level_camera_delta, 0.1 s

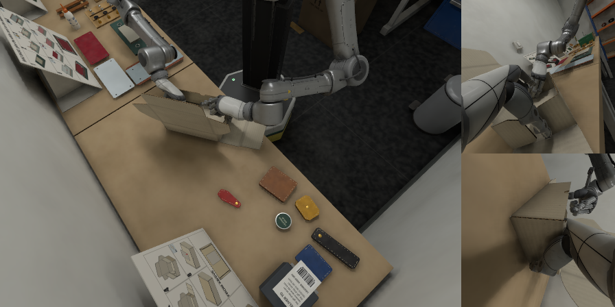R -279 829 527, -26 66 -70, 95 6 -30, 29, tips 15 27 134, 25 73 135, 7 72 135, -11 68 131. L -94 790 528, -51 82 25, 81 56 -18, 72, tips 9 10 133, 16 -110 135, 7 -47 80, -11 -43 71. Base. Camera 1654, -5 91 40, 100 5 0

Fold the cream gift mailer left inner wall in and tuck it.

R498507500497500501501t500500500i500500500m500500500r500500500 L510499497500500500499t500499500i500499500m500500500r500500500 B500500500
